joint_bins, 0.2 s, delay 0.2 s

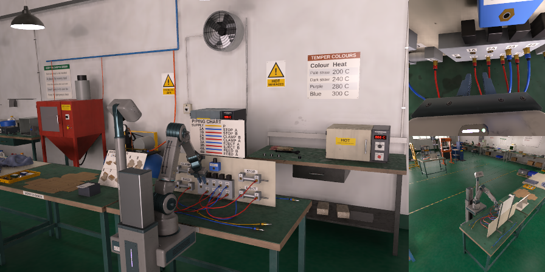R joints 10 15 21 118 -29 21 34, 582 65 967, 50 0 -87, 0 -100 0, 26. Torso joints 455. Base. Camera -1316 -1062 1625, 85 50 -16, 50 -87 -3

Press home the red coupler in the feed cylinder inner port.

105 135 122 119 114 135 155 60 128 128 128 128
